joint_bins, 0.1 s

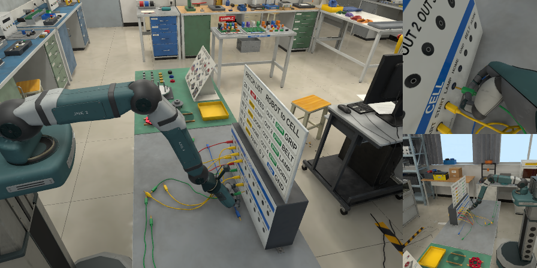R joints 10 76 84 -20 110, 718 -86 64, 76 44 -48, 4 -77 -64, 2, tips 18 34 106, 18 57 108, 7 45 62. Torso joints 822. Base. Camera 333 -722 889, 27 77 -58, 95 -32 1

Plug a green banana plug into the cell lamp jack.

128 129 126 128 128 0 128 128 128 128 128 128 128 128 128 128 128 128 128
